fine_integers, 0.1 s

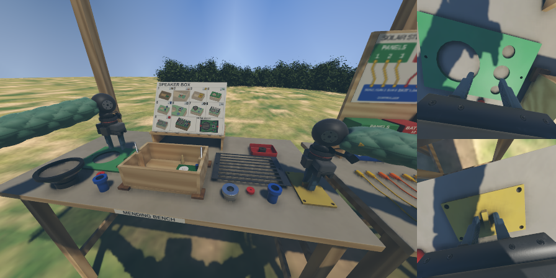R 581 -345 23, 0 0 -100, -100 8 0, 30. L 724 495 74, 0 0 -100, -8 -100 0, 56. Camera 151 7 398, 90 6 -42, 7 -100 0
58132,-34473,2281,21262,-23122,3,2984,72405,49540,7422,-31348,1248,8,5551

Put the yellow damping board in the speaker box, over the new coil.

58124,-34442,2259,21266,-23122,4,0,72396,49557,7416,-31354,1249,7,5551
